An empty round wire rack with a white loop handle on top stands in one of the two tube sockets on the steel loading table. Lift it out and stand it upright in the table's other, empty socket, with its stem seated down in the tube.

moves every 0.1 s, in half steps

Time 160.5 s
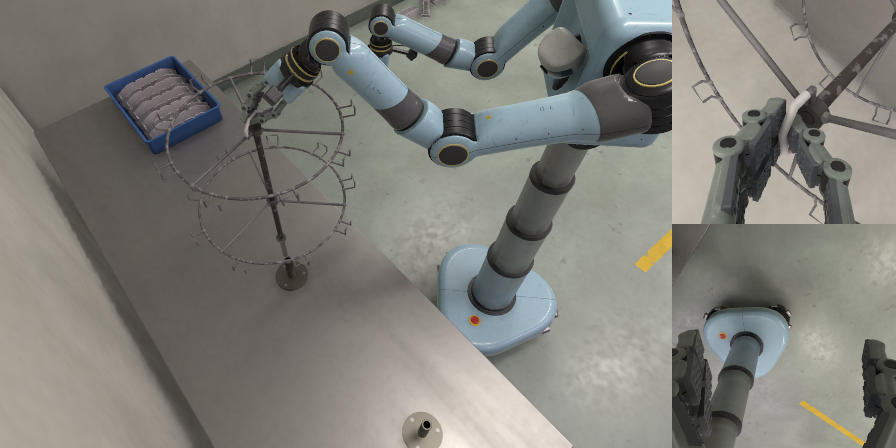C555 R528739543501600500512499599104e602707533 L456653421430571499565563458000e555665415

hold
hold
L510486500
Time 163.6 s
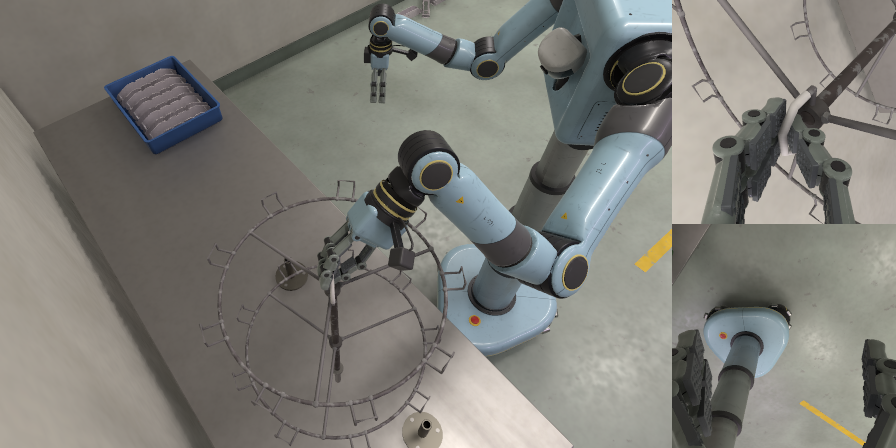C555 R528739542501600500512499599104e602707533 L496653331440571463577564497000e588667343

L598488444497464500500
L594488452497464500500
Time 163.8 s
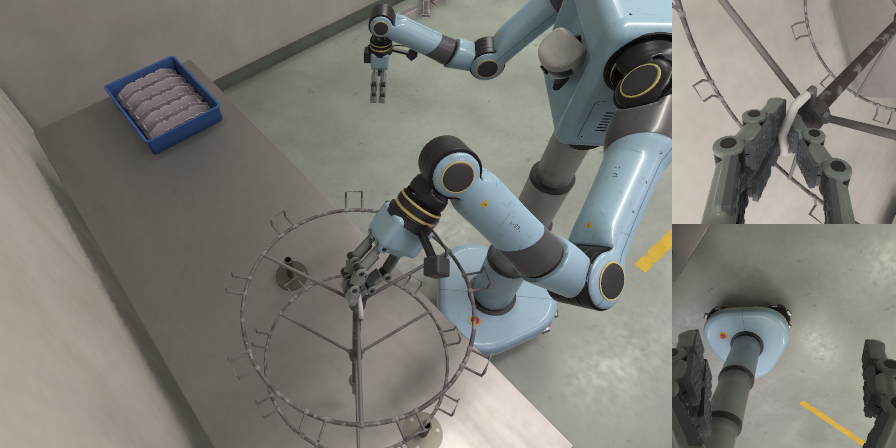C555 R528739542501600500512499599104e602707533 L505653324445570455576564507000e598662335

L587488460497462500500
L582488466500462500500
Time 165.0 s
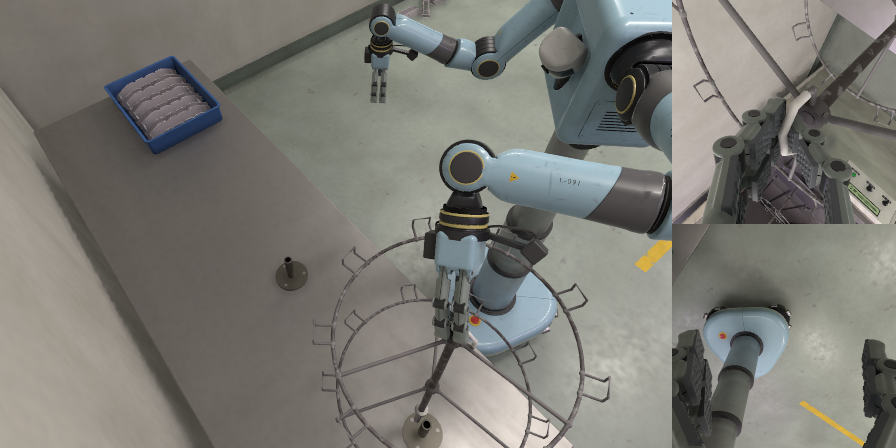C555 R528739543501600501512499599104e602707533 L538653309495571429547564561000e618607328

L518488502500472500500
L517488503498474501500
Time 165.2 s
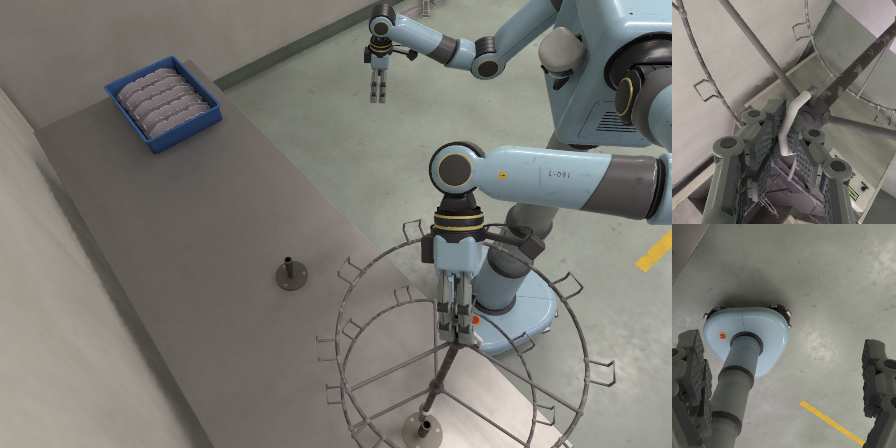C555 R528739543501600501512499599104e602707533 L540654309503571429540564566000e615601331

L517490503498478501500
L513490505499482498500
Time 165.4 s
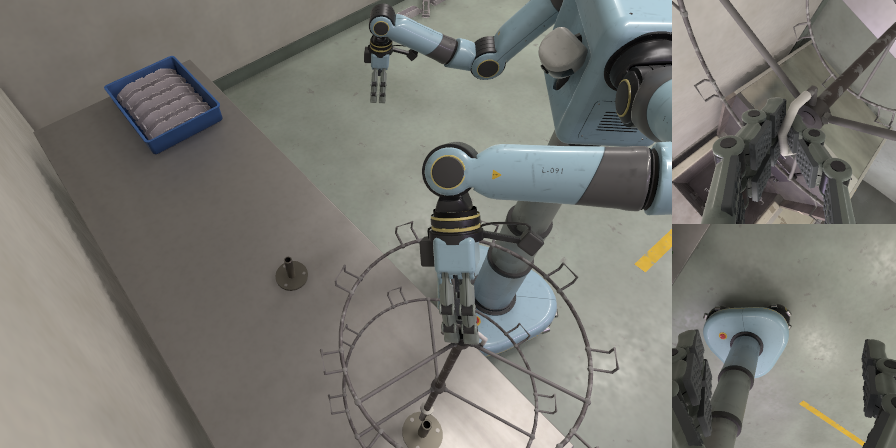C555 R528739543501600501512499599104e602707533 L541654308509571430534564569000e613598333

L511490505499486498500
L509490506499488498500
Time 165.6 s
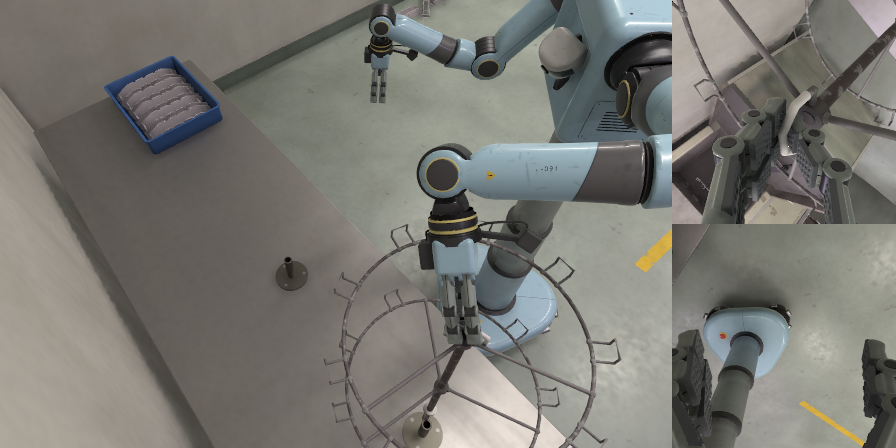C555 R528739542501600501512499599104e602707533 L542654308513571431530564571000e612596335

L509490506498490501500
L506490505498494501500
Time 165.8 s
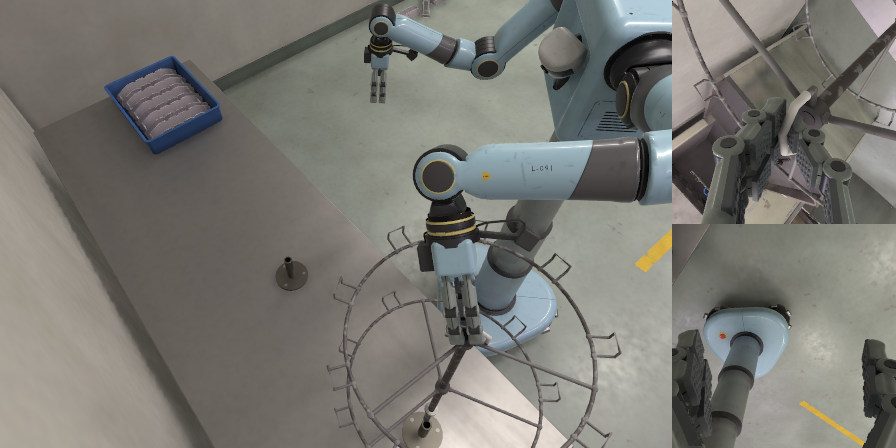C555 R528739543501600501512499599104e602707533 L543654308516571431527564572000e611595336

L505490504500498500500
L503490505
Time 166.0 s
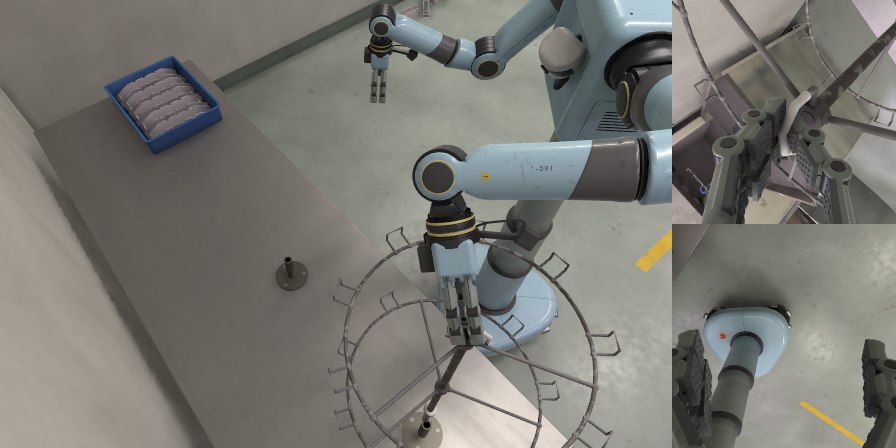C555 R528739542501600501512499599104e602707533 L543654308516571431526564572000e611595336

L505490507499500498500
hold
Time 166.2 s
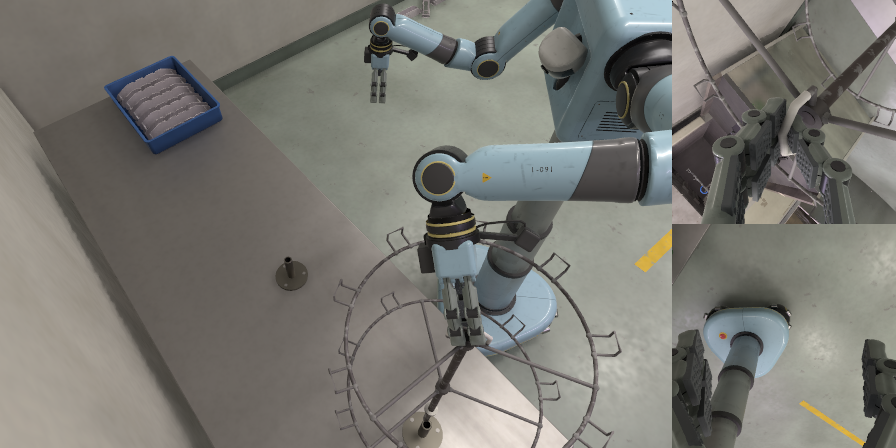C555 R528739542501600501512499599104e602707533 L543654308517571431526564572000e610595336

L503488508499500498500
L502488506
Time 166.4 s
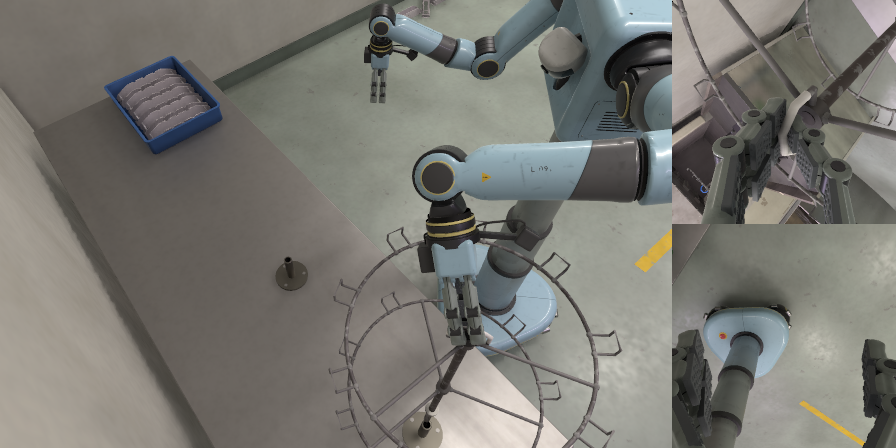C555 R528739543501600501512499599104e602707533 L543654308517571431526564572000e610595336

hold
hold
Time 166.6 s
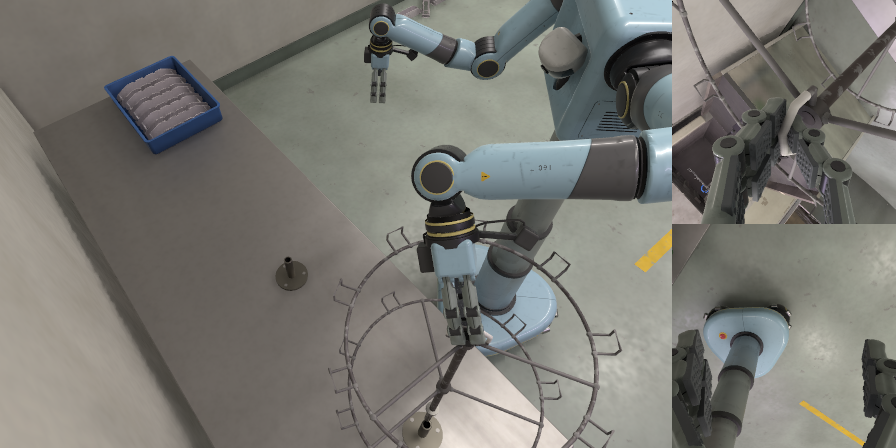C555 R528739543501600501512499599104e602707533 L543654308517571431527564572000e610595336

hold
hold
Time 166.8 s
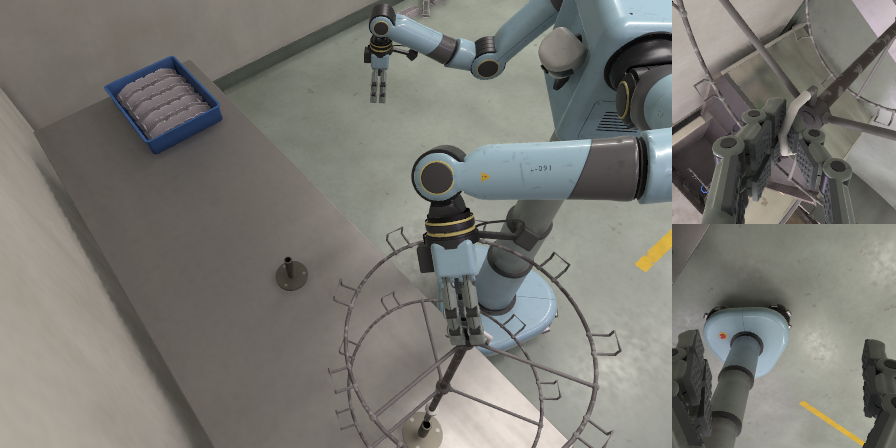C555 R528739542501600501512499599104e602707533 L543654308517571431527564572000e610595336

L503490508
hold
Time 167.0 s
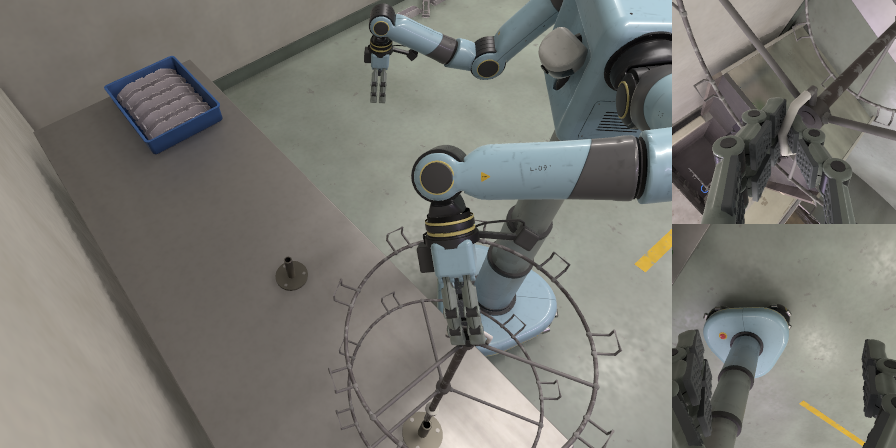C555 R528739542501600501512499599104e602707533 L543654308517571431527564572000e610595336

hold
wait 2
L503490505
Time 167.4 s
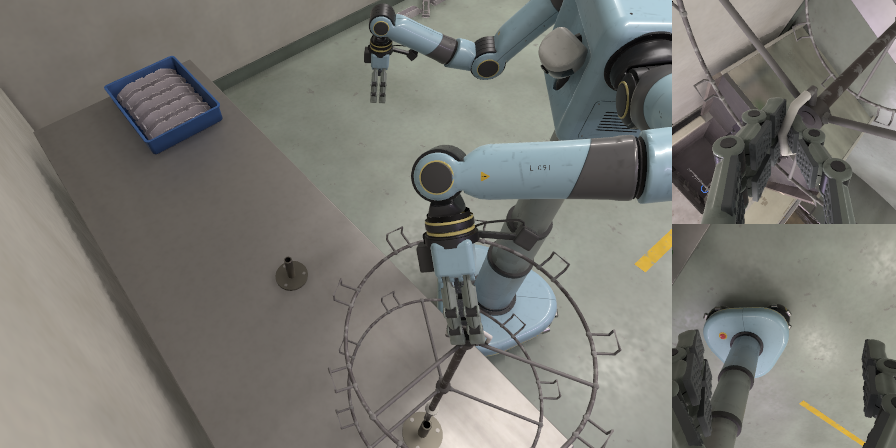C555 R528739542501600501512499599104e602707533 L543654308517571431527564572000e610595336

L504494502
L504496502
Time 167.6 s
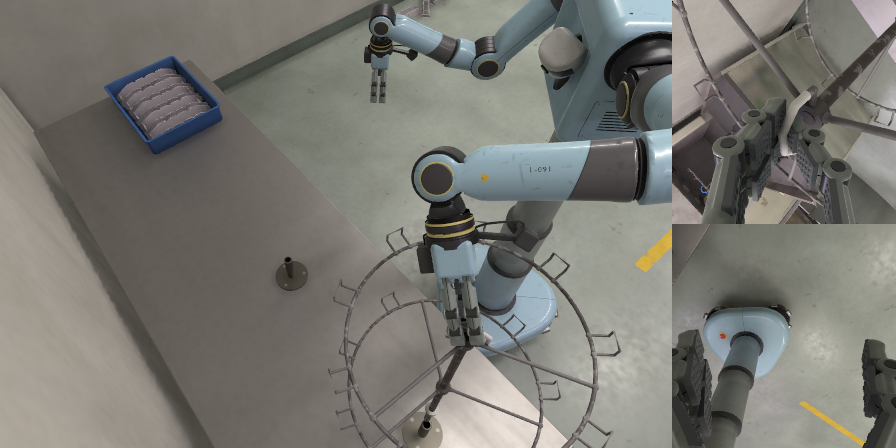C555 R528739543501600501512499599104e602707533 L543655308517571432527564572000e610595336

L504498499
L504498499
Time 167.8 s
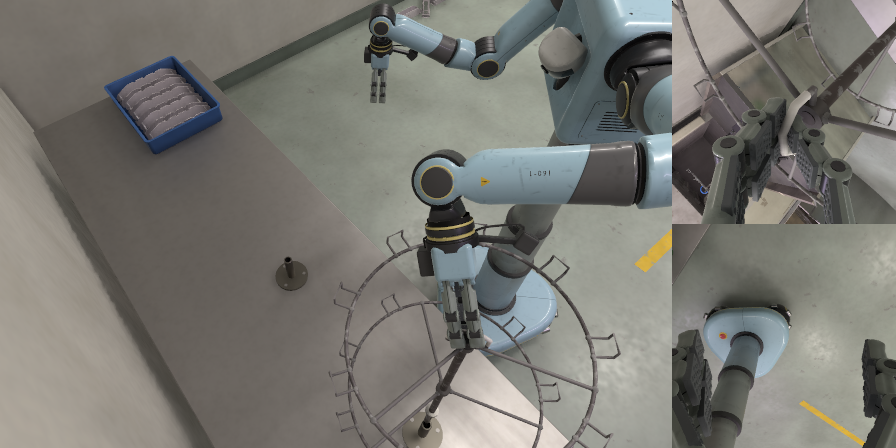C555 R528739542501600501512499599104e602707533 L543656307517571432527564572000e610596335

L504500499
L504500499
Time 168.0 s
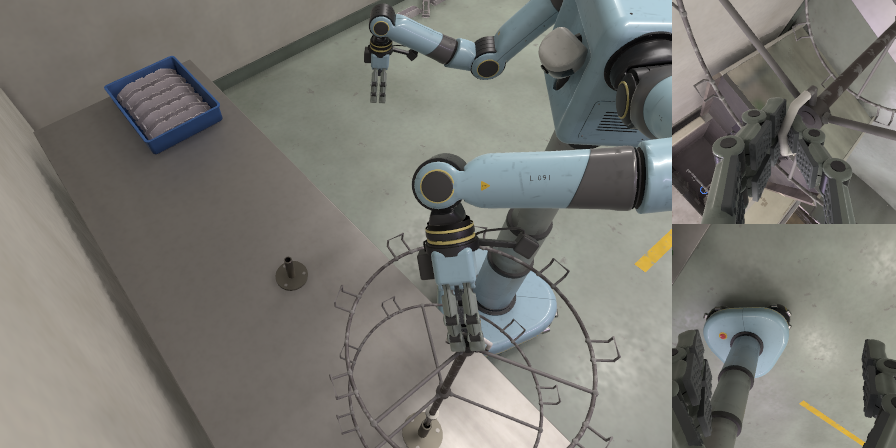C555 R528739542501600501512499599104e602707533 L543657307517571431527564572000e610597335

L504500502
L504496502
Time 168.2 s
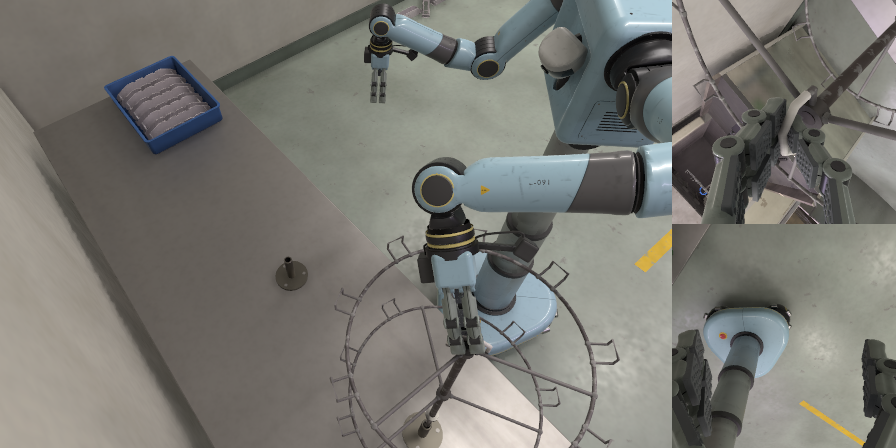C555 R528739542501600501512499599104e602707533 L543658306517571431527564572000e610598334

L503494505
hold
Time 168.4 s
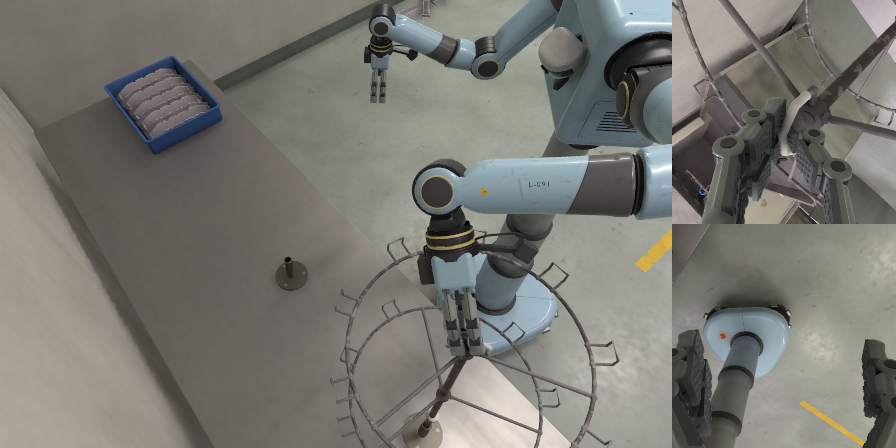C555 R528739542501600501512499599104e602707533 L543659306517571431527564572000e610599334

hold
hold
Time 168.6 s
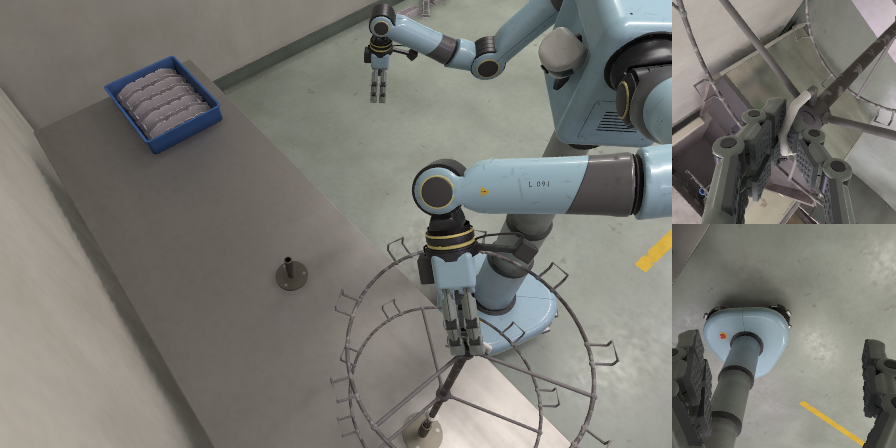C555 R528739543501600501512499599104e602707533 L543659306517571431527564572000e610599334

hold
hold
L502490506
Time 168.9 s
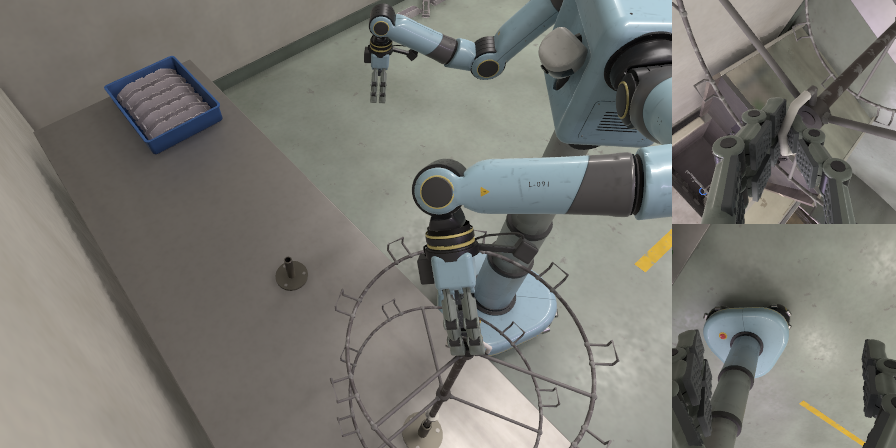C555 R528739542501600501512499599104e602707533 L543659306517571432527564572000e610599334

hold
L505492507
